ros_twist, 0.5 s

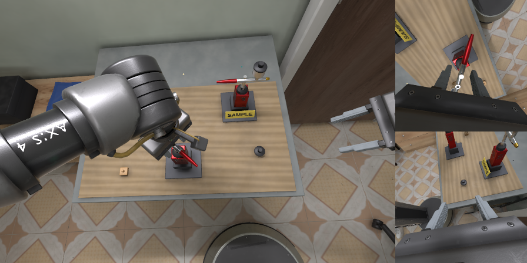R 500 -194 194, 10 66 -74, 99 -14 0, 66. L 552 210 182, -1 0 -100, -64 77 0, 44. Camera 386 139 683, 36 1 -93, -17 -98 -8

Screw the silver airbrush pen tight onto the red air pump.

right_twist: {linear: {x: 0.000, y: 0.000, z: 0.000}, angular: {x: 0.00, y: 0.00, z: 0.00}}
right_gripper: {position: 0.066}
left_twist: {linear: {x: 0.001, y: 0.000, z: 0.035}, angular: {x: 0.01, y: -0.01, z: 1.80}}
left_gripper: {position: 0.044}
